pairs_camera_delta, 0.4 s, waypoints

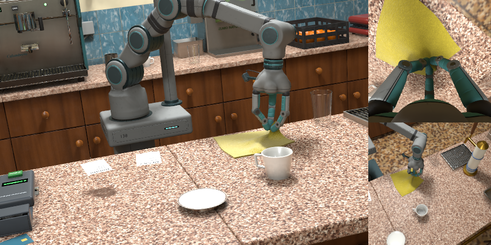R 270 9 1729, -2 97 24, 96 -5 27, 2, tips 0 -8 178, 9 4 179, -13 7 180. Camera 561, -10 -96 -28

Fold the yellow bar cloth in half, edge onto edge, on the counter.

position x=-10 y=-9 z=-5 rotation rx=+6.5 ry=+5.4 rz=-21.1 grip=-2 thumb thumb_x=+0 thumb_y=+13 thumb_z=-8 index index_x=-20 index_y=-11 index_z=-15 middle middle_x=+22 middle_y=-12 middle_z=-15
